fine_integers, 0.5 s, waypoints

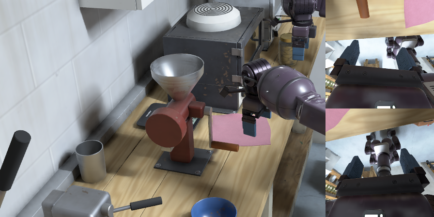R 458 -30 219, 0 0 -100, 0 -100 0, 94. L 514 389 164, 0 -7 -100, -22 -97 7, 94. Camera 208 1736 1021, 36 -79 -50, -92 -37 -8
45828,-3047,21937,31413,1,-5,9400,51441,38928,16373,30562,-3396,51,9400

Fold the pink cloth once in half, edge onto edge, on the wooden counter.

45816,-3067,21942,31420,-3,-3,9400,56881,28888,11425,28014,-11972,55,9400
